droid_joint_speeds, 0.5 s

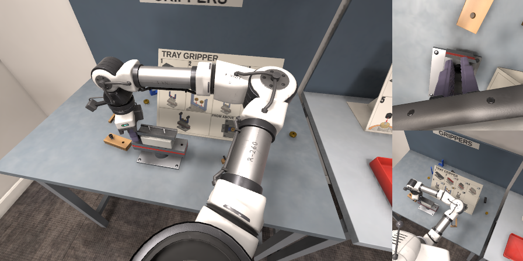R joints 36 104 -85 114 -76 89 -22, 647 170 82, 0 -1 -100, 98 19 0, 12. Torso joints 586. Base. Camera 249 -6 527, 67 -5 -74, -7 -100 0

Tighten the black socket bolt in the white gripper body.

[0.01, 0.12, -0.09, -0.02, 0.08, -0.12, 1.22, 1.00, 0.000, 0.000, 0.000, 0.000]
